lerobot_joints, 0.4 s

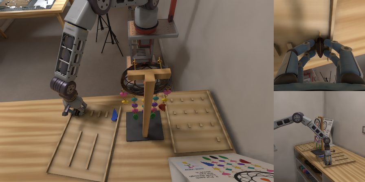R joints 37 67 70 -11 41 72, 774 -448 832, -2 -13 -99, -19 -97 14, 24, tips 19 -20 147, 18 20 147, -18 20 147, -18 -20 147. Torso joints 513. Base. Camera 1146 -105 1551, -56 1 -83, 6 100 -2
{"j1.pos": 36.7, "j2.pos": 66.6, "j3.pos": 69.7, "j4.pos": -10.6, "j5.pos": 40.7, "j6.pos": 72.5, "grip.pos": 19, "thumb_x.pos": 18.5, "thumb_y.pos": -20.1, "thumb_z.pos": 147.0, "index_x.pos": 18.4, "index_y.pos": 20.2, "index_z.pos": 146.6, "middle_x.pos": -18.4, "middle_y.pos": 20.1, "middle_z.pos": 146.6, "ring_x.pos": -18.4, "ring_y.pos": -19.6, "ring_z.pos": 146.9, "t1.pos": 512.9, "forward.pos": 0.0, "left.pos": 0.0, "turn_left.pos": 0.0}

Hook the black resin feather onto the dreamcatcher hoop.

{"j1.pos": 36.9, "j2.pos": 66.9, "j3.pos": 69.4, "j4.pos": -10.6, "j5.pos": 40.6, "j6.pos": 72.3, "grip.pos": 19, "thumb_x.pos": 18.5, "thumb_y.pos": -19.6, "thumb_z.pos": 146.8, "index_x.pos": 18.4, "index_y.pos": 20.4, "index_z.pos": 146.3, "middle_x.pos": -18.4, "middle_y.pos": 19.5, "middle_z.pos": 147.0, "ring_x.pos": -18.4, "ring_y.pos": -19.4, "ring_z.pos": 147.1, "t1.pos": 512.9, "forward.pos": -0.2, "left.pos": 0.0, "turn_left.pos": 0.0}
